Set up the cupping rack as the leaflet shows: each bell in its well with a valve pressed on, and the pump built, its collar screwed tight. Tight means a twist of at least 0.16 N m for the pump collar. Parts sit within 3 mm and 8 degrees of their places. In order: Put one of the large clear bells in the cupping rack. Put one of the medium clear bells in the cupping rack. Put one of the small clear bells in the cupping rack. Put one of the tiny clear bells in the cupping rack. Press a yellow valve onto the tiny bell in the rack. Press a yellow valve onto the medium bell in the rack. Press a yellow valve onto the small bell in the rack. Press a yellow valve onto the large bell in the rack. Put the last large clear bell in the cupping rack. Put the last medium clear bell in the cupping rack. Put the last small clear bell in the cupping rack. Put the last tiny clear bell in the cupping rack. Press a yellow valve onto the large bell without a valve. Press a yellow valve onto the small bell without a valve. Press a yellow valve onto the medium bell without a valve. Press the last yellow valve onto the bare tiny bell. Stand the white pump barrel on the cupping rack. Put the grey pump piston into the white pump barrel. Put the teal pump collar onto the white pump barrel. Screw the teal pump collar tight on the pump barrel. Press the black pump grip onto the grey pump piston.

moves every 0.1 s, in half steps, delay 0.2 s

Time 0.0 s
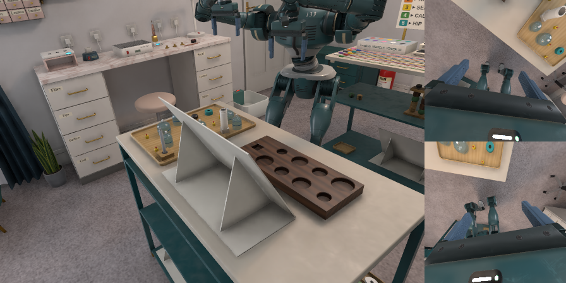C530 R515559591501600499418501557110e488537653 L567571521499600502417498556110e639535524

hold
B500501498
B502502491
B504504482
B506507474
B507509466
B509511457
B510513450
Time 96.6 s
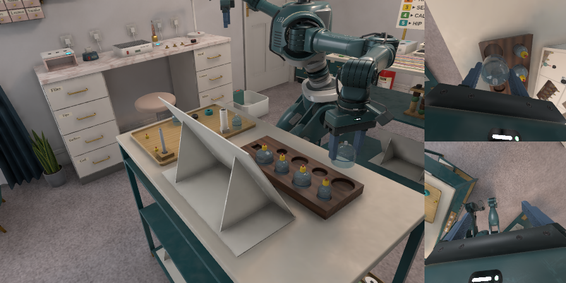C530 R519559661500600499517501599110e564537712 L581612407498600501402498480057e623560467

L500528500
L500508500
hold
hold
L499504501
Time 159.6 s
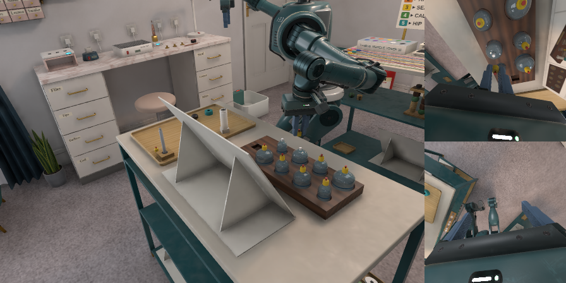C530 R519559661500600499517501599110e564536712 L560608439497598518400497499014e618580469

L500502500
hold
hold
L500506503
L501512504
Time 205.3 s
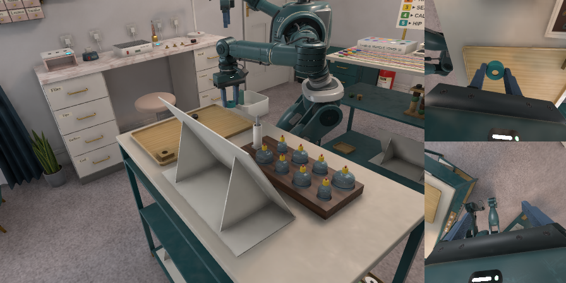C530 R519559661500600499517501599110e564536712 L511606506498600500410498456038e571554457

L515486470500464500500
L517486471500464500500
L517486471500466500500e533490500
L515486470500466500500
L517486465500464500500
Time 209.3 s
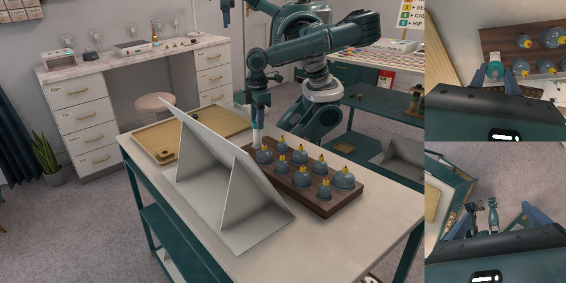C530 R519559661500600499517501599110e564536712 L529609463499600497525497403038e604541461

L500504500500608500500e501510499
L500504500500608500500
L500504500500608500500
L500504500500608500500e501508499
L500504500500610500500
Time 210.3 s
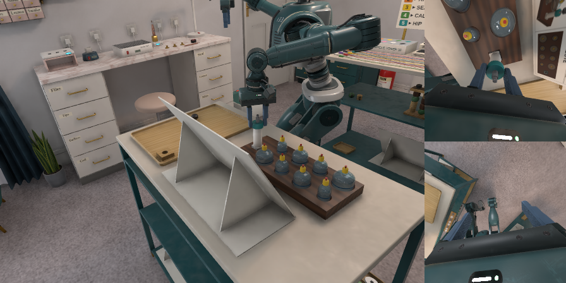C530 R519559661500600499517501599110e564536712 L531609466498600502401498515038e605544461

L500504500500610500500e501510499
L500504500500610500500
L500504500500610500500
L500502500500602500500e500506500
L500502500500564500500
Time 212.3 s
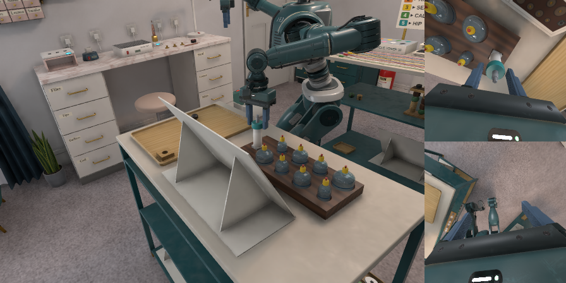C530 R519559661500600499517501599110e564536712 L532610465499600502414498552050e605544461

L499502499500398500500
L500502500499398501500e501494501
L500500500499396501500
L500500500500396500500e503498500
L500500500500396500500
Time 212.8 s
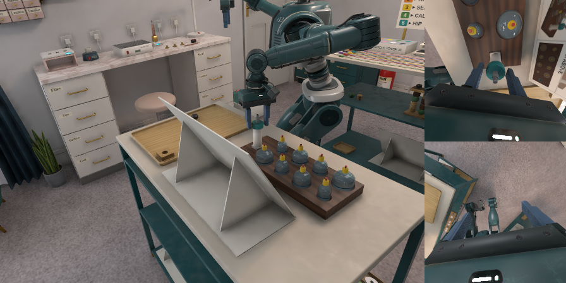C530 R519559661500600499517501599110e564536712 L530610465498600500409498458050e605543461

L500500500500398500500
L500500500500398500500e503498500
L500500500500398500500
L500502500500396500500
L501502501500396500500
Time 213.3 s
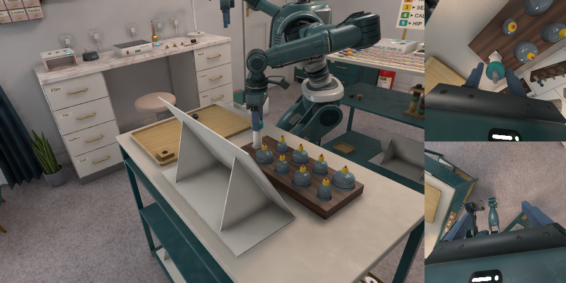C530 R519559661500600499517501599110e564536712 L529610464499600498484498401050e605542461

L500500500499396501500e501496501
L500500500499396501500
L500500500500398500500
L500498500500398500500e499494501
L500498500500396500500
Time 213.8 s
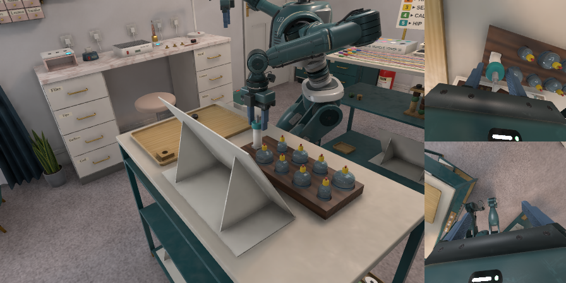C530 R519559661500600499517501599110e564536712 L530610462501600497573498432050e604539462

L500500500500396500500
L499500499500396500500e497496500
L499500499500398500500
L500500500500398500500
L500500500500396500500e496494501
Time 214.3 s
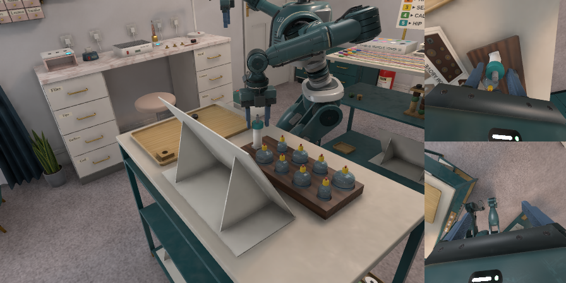C530 R519559661500600499517501599110e564536712 L532610461503600499595498533050e604538462

L499500501500404500500
L500500500500440500500
hold
hold
hold
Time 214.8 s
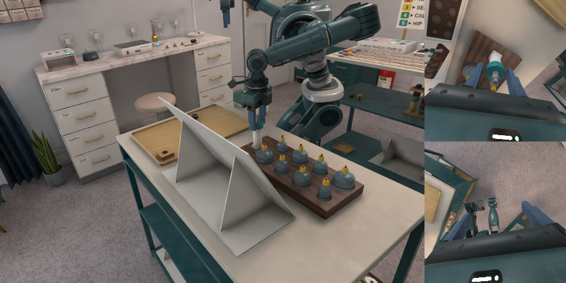C530 R519559661500600499517501599110e564536712 L533610462503600501562498578050e603536462

L500500500500500500476
hold
hold
hold
hold
hold
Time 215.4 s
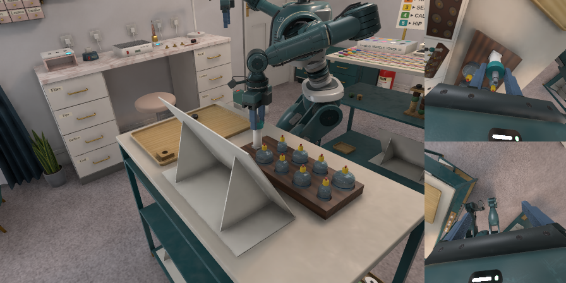C530 R519559661500600499517501599110e564536712 L533610462503600501562498578038e603536462

L500500500500508500500
L500504500500524500500
L500504500500550500500
L500506500501582499500e500510497
L500506500501604499500
L501506501500610500500
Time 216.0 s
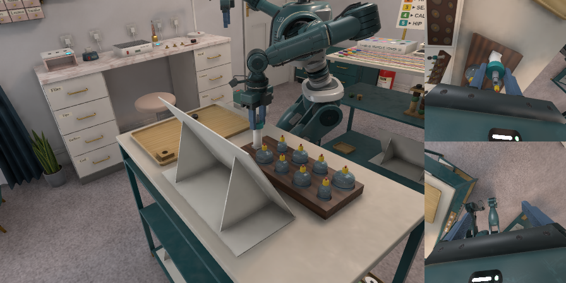C530 R519559661500600499517501599110e564536712 L532610462503600500582498558038e603537462

L501506501500610500500e503512497
L500504503501610499500
L499504501501610499500
L501504501500610500500e501510499
L501504501500612500500
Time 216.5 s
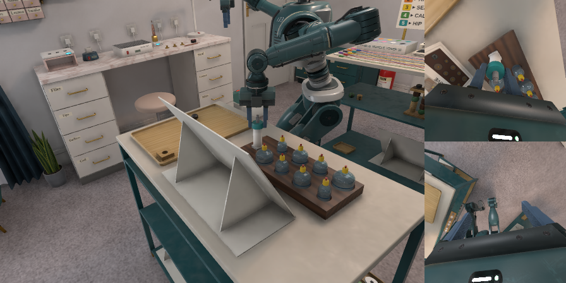C530 R519559661500600499517501599110e564536712 L530610461502600497592497460038e604539461

L501504501501612499500
L501504501501610499500e501510499
L501504501501610499500
L501504501501612499500
L501504501501610499500e501506499
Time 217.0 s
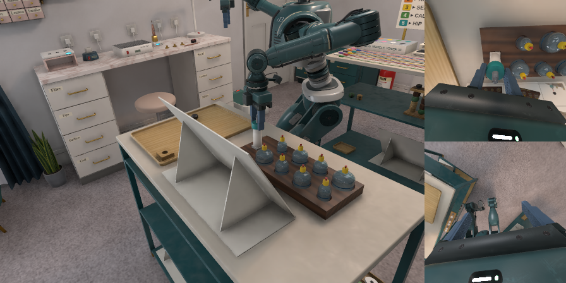C530 R519559661500600499517501599110e564536712 L529610463499600497512497401038e605541461

L501504501501610499500
L501504501501610499500
L501504501501610499500e500512497
L501502501501612499500
L501502501500612500500
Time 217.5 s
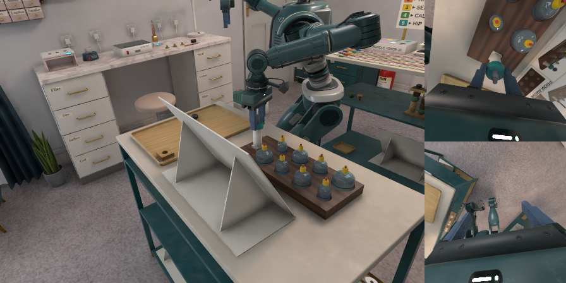C530 R519559661500600499517501599110e564536712 L530610465497600500421497439038e605543461

L501502501500610500500
L500502500501608499500e499508499
L500502500500610497500
L499502501500610500500
L500502503500610500500e501508499
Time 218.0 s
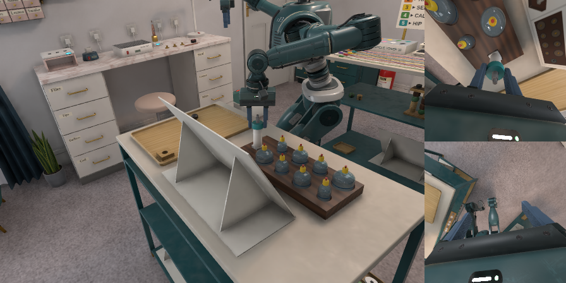C530 R519559661500600499517501599110e564536712 L532610465498600502408498538038e605544461

L501502501500610500500
L500502500501610499500
L500502500501584499500e499506499
L500500500500540500500
hold
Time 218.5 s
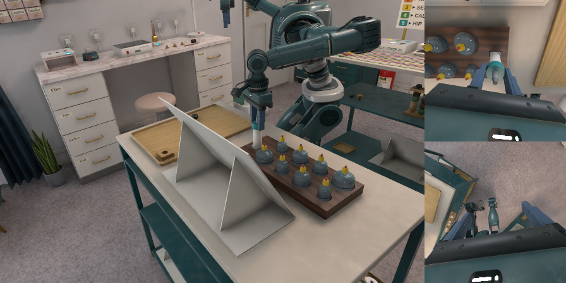C530 R519559661500600499517501599110e564536712 L533611464501600502484498599038e605545461

hold
L500500500500500500514
L500500500500500500512
hold
hold
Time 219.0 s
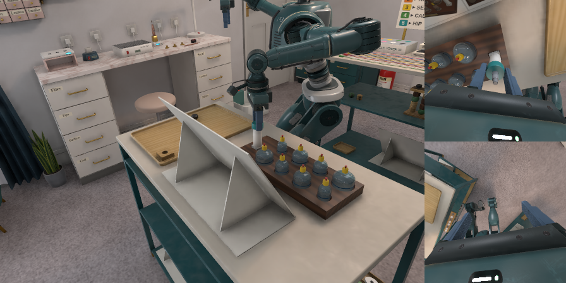C530 R519559661500600499517501599110e564536712 L533611464501600502494498600045e605546461

L500500500500492500500
L500502500500458500500
L499502501500420500500
L500500500500400500500e500500500
L500498500500398500500
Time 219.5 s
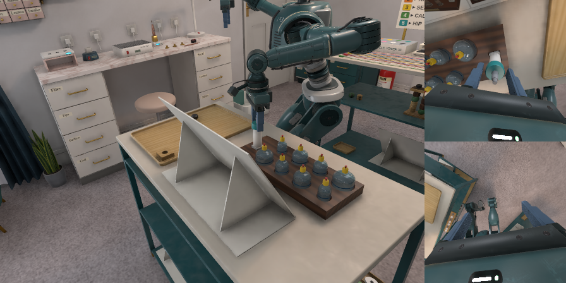C530 R519559661500600499517501599110e564536712 L533611464501600502472498596050e605545461

L500500500500398500500
L500500500500398500500
L500500500500396500500e503498500
L501500499500396500500
L500500500500398500500
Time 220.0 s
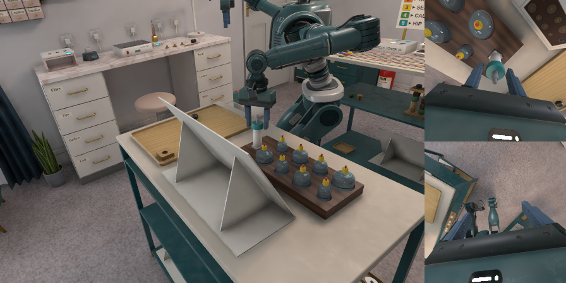C530 R519559661500600499517501599110e564536712 L532611466499600502405498531050e605544461

L500500500500398500500e503500500
L500500500499398501500
L500502500499400501500
L501500501500400500500
L499498501500398500500e500496500
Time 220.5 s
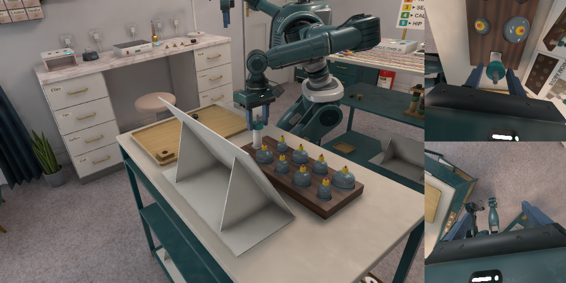C530 R519559661500600499517501599110e564536712 L530611465497600499421498439050e605542461

L500500500500396500500
L500500500500396500500
L500500500500398500500e499494501
L500500500500398500500
L500500500500398500500e500498500
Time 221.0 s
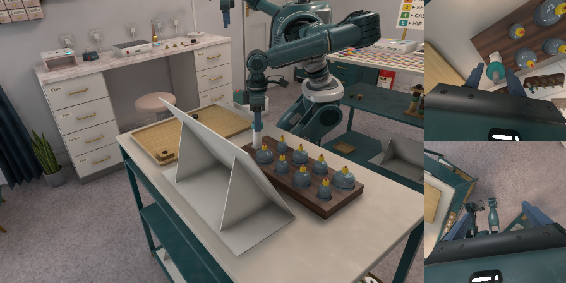C530 R519559661500600499517501599110e564536712 L529611463499600498506498400050e604541461

L500500500500398500500
L500502500500398500500
L500500500500398500500e499496501
L500500500500398500500
L500500500500398500500
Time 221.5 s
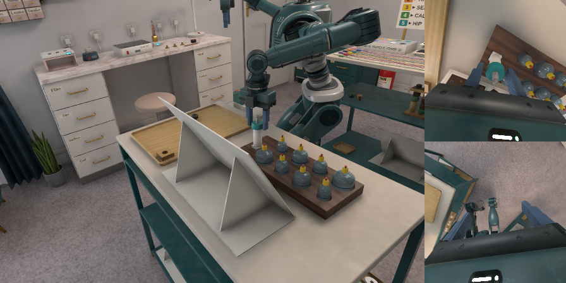C530 R519559661500600499517501599110e564536712 L530611462501600498586498448050e604539461

L500500500499398499500e500496500
L499498501499398499500
L499500501500398500500
L500500500500406500500
L501500499500440500500
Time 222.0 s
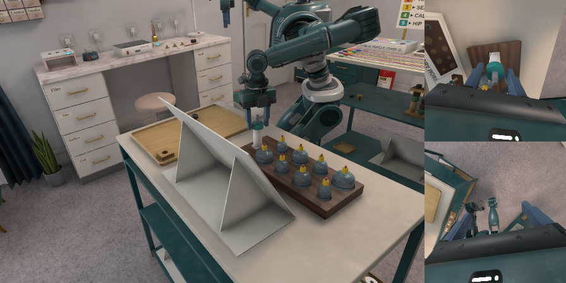C530 R519559661500600499517501599110e564536712 L532611462503600500587497550050e603537462

hold
hold
L500500500500500500500
hold
L500500500500500500476
hold
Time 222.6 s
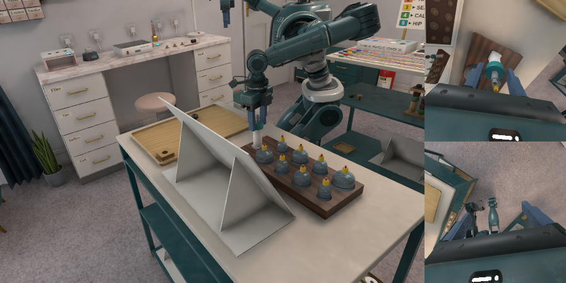C530 R519559661500600499517501599110e564536712 L533611462503600501570497571049e603536462

hold
hold
L500500500500502500500
L500502500500516500500
L500506500500534500500e503510497
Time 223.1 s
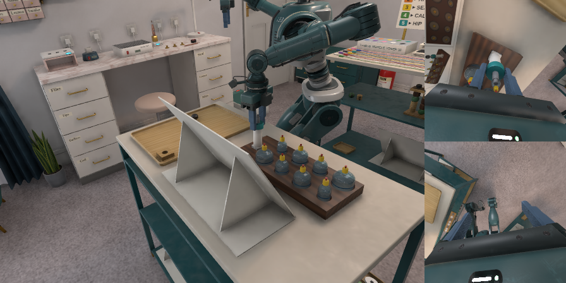C530 R519559661500600499517501599110e564536712 L533611462503600501571497571038e603536462

L500506500500566500500
L500506500500592500500
L500506500500604500500
L500506500500608500500e503512497
L500506500500608500500
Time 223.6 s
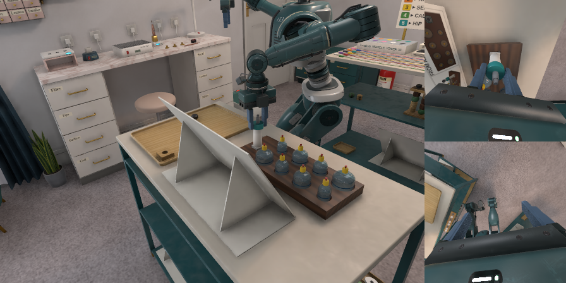C530 R519559661500600499517501599110e564536712 L532611461503600498599497512038e603537462

L501506501501606501500
L501506501503608500500e504510499
L500506500501608499500
L500506500501608499500
L500506503500606500500e501510499
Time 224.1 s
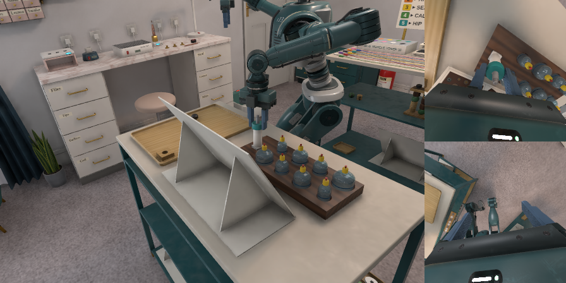C530 R519559661500600499517501599110e564536712 L530611462501600497563497423038e604540461

L501506501500606500500
L500506500503608500500
L500504500501608499500e501508499
L501504501501608499500
L501504501501606499500
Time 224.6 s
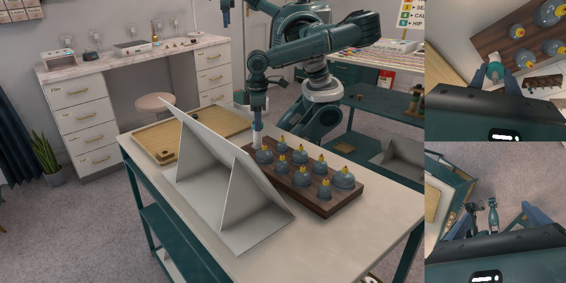C530 R519559661500600499517501599110e564536712 L529611464498600498460497409038e605542461

L501504501501606499500e501508499
L501504501501608499500
L501504501501608499500
L501504501501608499500e499506499
L503504503500608497500
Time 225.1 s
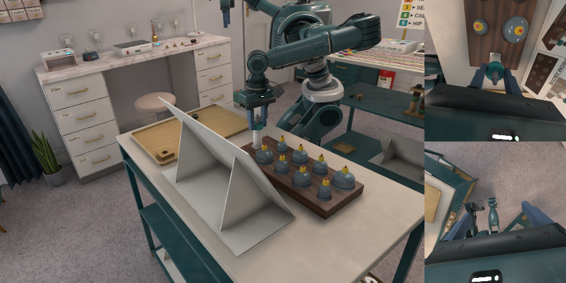C530 R519559661500600499517501599110e564536712 L530611465497600500403497475038e605543461

L503504503500606497500
L503504503500606497500e501506499
L504504502501606499500
L504504502501606499500
L503504500500608497500e499506499
